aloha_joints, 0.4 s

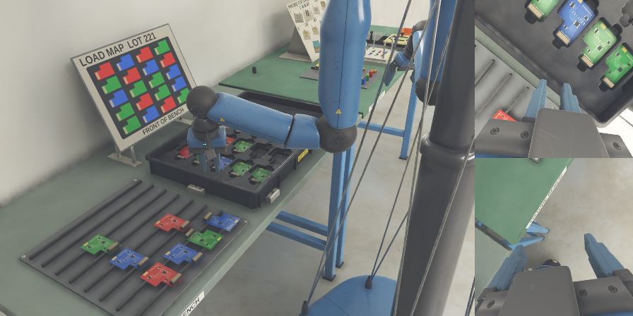R joints 51 -11 121 10 -86 -23, 341 -474 114, 39 -20 -90, -45 -89 0, 94. L joints 43 -8 117 16 -107 -78, 342 380 97, 20 -17 -96, -64 -77 0, 25. Torso joints 799. Base. Camera -524 932 729, 69 -51 -51, -62 -79 -4
[0.749, -0.144, 2.051, 0.275, -1.860, -1.355, 0.26, 0.888, -0.200, 2.110, 0.179, -1.493, -0.396, 1.00, 0.799, 0.000, 0.000, 0.000]

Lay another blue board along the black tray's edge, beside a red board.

[0.970, -0.100, 1.988, 0.264, -1.977, -1.880, 0.26, 0.887, -0.200, 2.110, 0.178, -1.493, -0.395, 1.00, 0.799, 0.000, 0.000, 0.000]
